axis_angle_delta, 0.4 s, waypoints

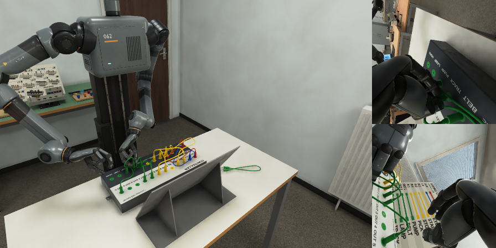R 347 -234 175, 67 35 -66, 19 77 60, 25, tips 17 26 124, 25 67 124, 6 67 124, -13 40 66. L 278 -87 90, 59 4 -81, 7 99 10, 4, tips 18 -35 124, 24 -55 124, 6 -55 125, -14 -43 57. Base. Camera 1104 -448 763, -68 57 -46, 63 77 2

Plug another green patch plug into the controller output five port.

right position: 0.0 0.0 0.0; gripper: 2.5; thumb: 0.0 -0.1 0.0; index: 0.0 0.0 0.0; middle: 0.0 0.0 0.0; ring: 0.0 0.0 0.0
left position: 0.0 0.2 -0.2; rotation: 0.02 0.04 -1.00 9.2; gripper: 0.0; thumb: 0.0 -1.0 -0.3; index: 0.0 0.3 -0.1; middle: 0.0 0.6 -0.3; ring: 0.0 0.1 0.1
base: 0.0 0.0 0.0
